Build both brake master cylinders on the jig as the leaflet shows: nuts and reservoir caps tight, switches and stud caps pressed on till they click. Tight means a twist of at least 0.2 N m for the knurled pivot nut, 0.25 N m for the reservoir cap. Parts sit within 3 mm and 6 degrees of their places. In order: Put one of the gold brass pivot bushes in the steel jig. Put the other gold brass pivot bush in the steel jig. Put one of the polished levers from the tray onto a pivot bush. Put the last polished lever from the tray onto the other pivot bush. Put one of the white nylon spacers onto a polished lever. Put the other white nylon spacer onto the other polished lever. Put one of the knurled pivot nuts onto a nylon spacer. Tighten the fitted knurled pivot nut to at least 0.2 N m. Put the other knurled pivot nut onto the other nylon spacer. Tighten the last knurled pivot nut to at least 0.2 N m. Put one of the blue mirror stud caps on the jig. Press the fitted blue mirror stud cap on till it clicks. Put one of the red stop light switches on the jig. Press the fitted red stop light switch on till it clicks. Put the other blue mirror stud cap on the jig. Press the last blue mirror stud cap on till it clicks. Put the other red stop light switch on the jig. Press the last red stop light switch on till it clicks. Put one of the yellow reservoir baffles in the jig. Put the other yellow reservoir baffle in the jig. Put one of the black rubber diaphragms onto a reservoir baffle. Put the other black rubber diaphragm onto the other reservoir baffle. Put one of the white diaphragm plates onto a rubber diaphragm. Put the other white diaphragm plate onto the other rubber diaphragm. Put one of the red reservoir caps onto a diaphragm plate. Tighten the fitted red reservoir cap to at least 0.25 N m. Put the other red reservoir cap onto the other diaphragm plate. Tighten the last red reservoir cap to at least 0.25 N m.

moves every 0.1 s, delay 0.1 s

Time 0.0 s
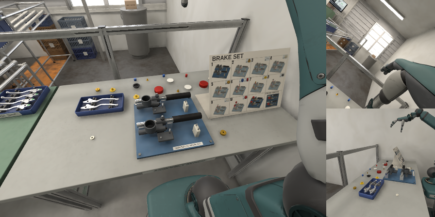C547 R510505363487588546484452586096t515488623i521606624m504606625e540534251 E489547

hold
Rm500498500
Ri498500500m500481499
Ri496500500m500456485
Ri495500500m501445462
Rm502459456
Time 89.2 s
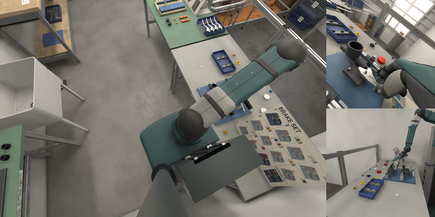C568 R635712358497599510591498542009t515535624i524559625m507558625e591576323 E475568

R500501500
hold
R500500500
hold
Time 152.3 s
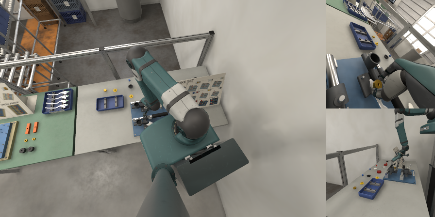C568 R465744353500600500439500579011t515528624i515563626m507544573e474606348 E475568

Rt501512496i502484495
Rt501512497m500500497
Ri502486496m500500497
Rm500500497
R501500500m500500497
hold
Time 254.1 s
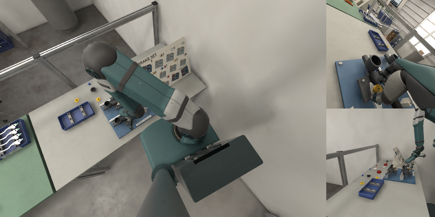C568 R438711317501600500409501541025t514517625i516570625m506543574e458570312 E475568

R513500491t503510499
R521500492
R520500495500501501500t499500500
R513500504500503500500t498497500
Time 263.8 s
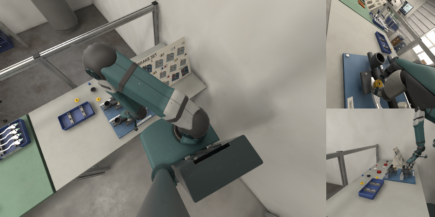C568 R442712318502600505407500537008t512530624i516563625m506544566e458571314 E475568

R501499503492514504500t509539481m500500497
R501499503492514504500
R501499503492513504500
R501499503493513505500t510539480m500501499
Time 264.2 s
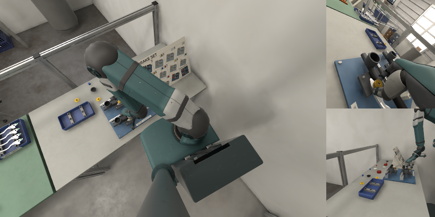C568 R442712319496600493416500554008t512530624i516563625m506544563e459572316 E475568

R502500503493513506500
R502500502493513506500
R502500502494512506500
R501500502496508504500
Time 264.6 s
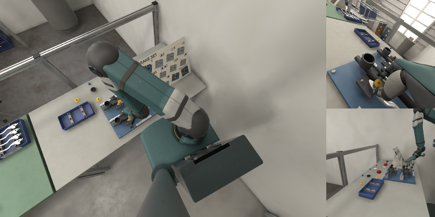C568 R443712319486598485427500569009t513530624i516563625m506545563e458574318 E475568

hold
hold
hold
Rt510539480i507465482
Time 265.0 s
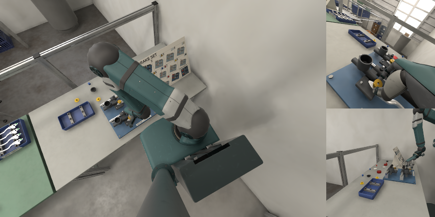C568 R443712319484597484429500571009t514530624i516563625m506545563e458575318 E475568

hold
R500500501
hold
hold
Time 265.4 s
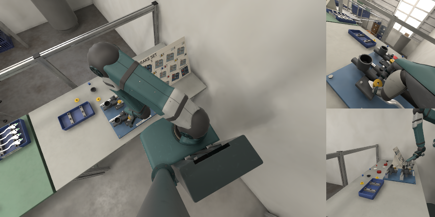C568 R443712319484597484429500571009t516530624i515563625m506545563e458575318 E475568

hold
hold
hold
hold
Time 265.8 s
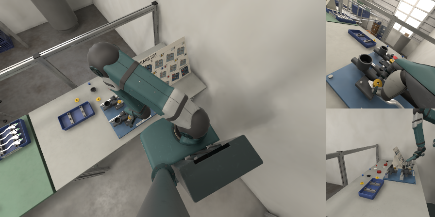C568 R443712319484597484429500571009t517530624i515563625m506545563e458575318 E475568

hold
hold
hold
hold
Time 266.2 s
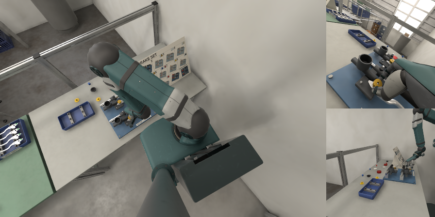C568 R443712319484597484429500571009t517530624i515563625m506545563e458575318 E475568

R500500501498504502500
R501500501496508504500
R500500501497506504500t506539480
hold
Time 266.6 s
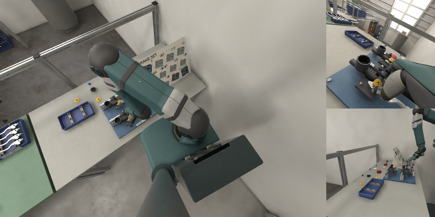C568 R443712319479596482435500576009t516530624i515563625m506545563e458576319 E475568

hold
R500500501497505502500
R501500501496508505500
R501500501497506504500
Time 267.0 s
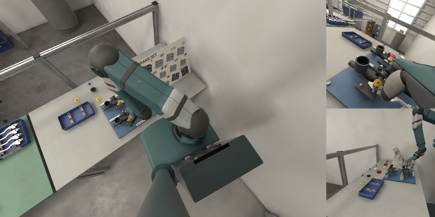C568 R443712319474595480439500579009t515530624i515563625m506545563e457578319 E475568

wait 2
Rt506531487i505473488
Rt502511497i501490497
Rt500499500i500501500
Rt500497500i499503500
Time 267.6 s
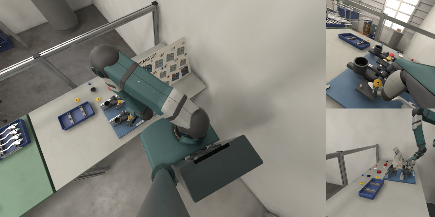C568 R443712319473594480441500580011t514528624i515564625m506545563e457578320 E475568

Rt500496500i500505500
Rt501489499i500511500m500499505
Rt501490500i500508501m500498507
Rt501495500i500504500m500499509
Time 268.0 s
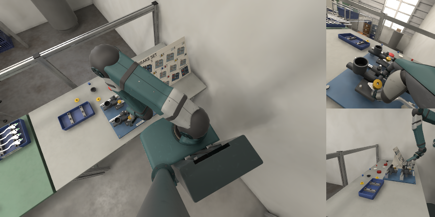C568 R443712319472594480441500581026t515518624i515575626m506543568e457578320 E475568

R500500500501499499500m500500506
R499500500503495497500t500502500m500501504
R498499500505491494500
R498499499506488493500
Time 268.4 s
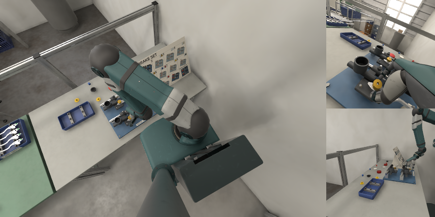C568 R443712319480596482434500575025t515519624i515574625m506544573e458576319 E475568

R499499499507487493500m500500501
R499499499507487493500
R499500499507486493500
R499500498508486494500
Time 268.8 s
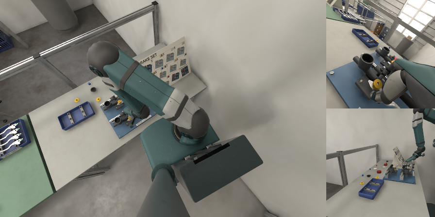C568 R443712319493599490420500560024t515519624i515574625m506543574e459573317 E475568

R499499498508485494500
R498499498508485495500
R498499498509485495500
R499500498509485496500
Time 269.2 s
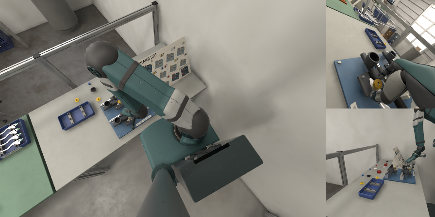C568 R442712319500600501410500543024t515519624i515574625m506543574e458572315 E475568

R499500498509485496500
R499500498509486497500
R500500498509486498500
R500500498510486498500
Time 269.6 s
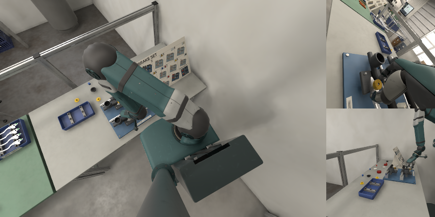C568 R442712319503599515403500523024t515519624i515574625m506543574e458572313 E475568

R500500498509487498500
R500500498506492499500
hold
hold
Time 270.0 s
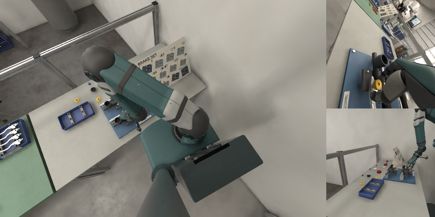C568 R442711318502597524401500511024t515519624i515574625m506543574e457573312 E475568

Rt500504500i500496500
hold
Rt500504500i500496500
Rt500503500i500496500
Rt500503500i500496500
Rt500503500i500496500
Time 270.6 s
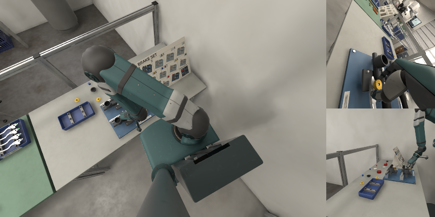C568 R442711318502597524401500511017t515524624i515569625m506543574e457573312 E475568

Rt500503500i500496500
Rt500504500i500496500
Ri500496500
Rt499500500i500499500
Rt501514496i502486496m500500499
Rt503529489i505472488m500500497
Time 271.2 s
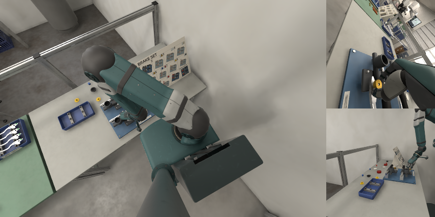C568 R442711318502597524401500511010t516529624i515563625m506543573e457573312 E475568

R500500500499501500500t504539482i507464481
R500500501496505500500t504537483m500500497
R500500502493510501500t504538482i507464481m500500497
R500500502491513502500m500500497
R500500502491514502500i507464481m500500497
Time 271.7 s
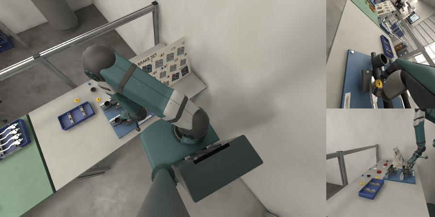C568 R442712319503599517402500521009t515530624i516563625m506544569e457572313 E475568

R500500502491514503500
R501500502491514503500t507538482m500500497
R501500503491514503500
R501500503492514504500t510538482m500500497
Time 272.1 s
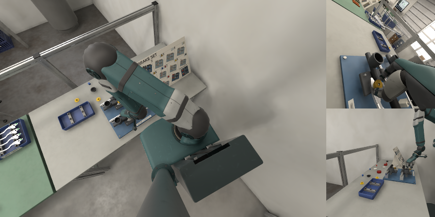C568 R442712319501600501410500543008t511530624i516562625m507544566e458572315 E475568

R502500503492514505500
R502500503493513504500
R502500502495508503500t513538482m500501499
hold
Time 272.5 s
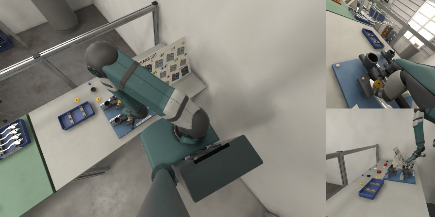C568 R442712319495600492418500557008t510530623i517562625m507544564e459572316 E475568

R501500502500501500500
hold
R501500501t513538481
hold
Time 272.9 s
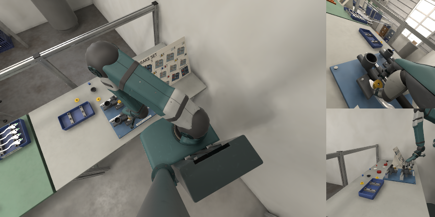C568 R442712319494599492418500558009t511530624i517562625m507545563e459573316 E475568

hold
R502500502497505502500
R502500502495509504500t513538481
R502500502496507503500
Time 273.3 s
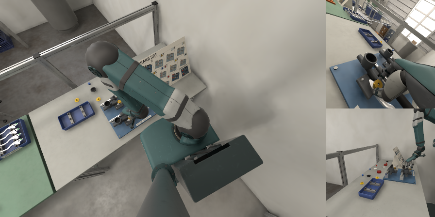C568 R442712319492599489421500561009t512530624i517562625m507545563e459573317 E475568

hold
hold
hold
hold
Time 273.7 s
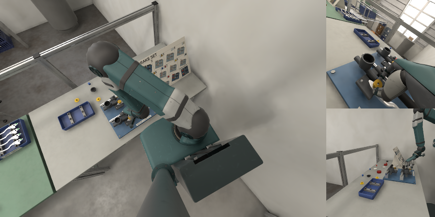C568 R443712319489599488423500564009t513530624i517562625m507545563e459573317 E475568

Rt513539481i507465482
R501500502
hold
hold
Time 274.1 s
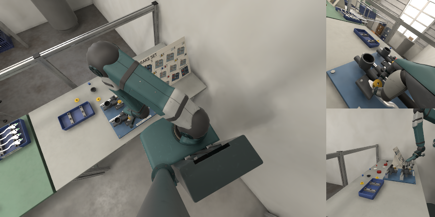C568 R443712319489599488423500564009t517529624i515562625m507545563e458573317 E475568

hold
R501500501498504501500
R502500501497506503500
R502500501497505502500
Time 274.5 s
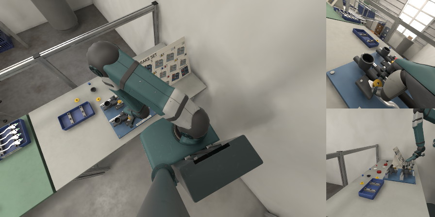C568 R443712319486598486427500568009t517529624i515562625m507545563e458574318 E475568

R501500501
hold
hold
R501500501499503502500
R502500501497506503500t508539481i508465482
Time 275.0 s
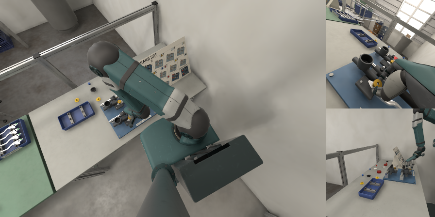C568 R443712319486598485427500569009t517529624i515562625m507545563e458575318 E475568

hold
hold
R501500501
hold
hold
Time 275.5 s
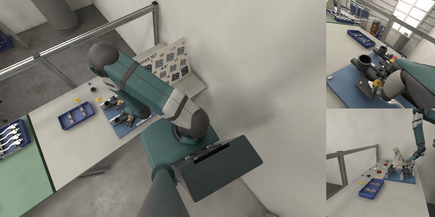C568 R443712319483597484430500572009t517529624i515562625m507545563e458575318 E475568

R501501501497505503500
R502501502495509505500
hold
R501500501499503501500
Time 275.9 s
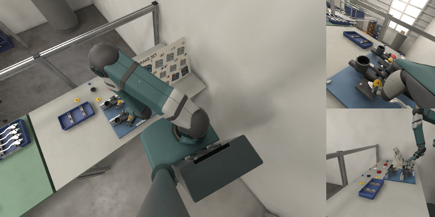C568 R443712319477596481436500577009t516529624i515562625m507545563e458577319 E475568

hold
hold
R501501501498503502500
R501501502497505503500
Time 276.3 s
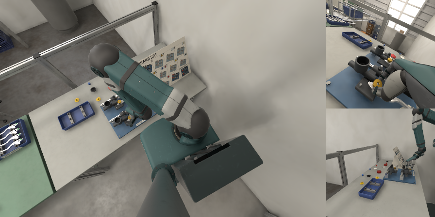C568 R443712319475595480438500579009t516529624i515562625m507545563e458577319 E475568

R501500502498504502500
R501500501499502501500
hold
hold
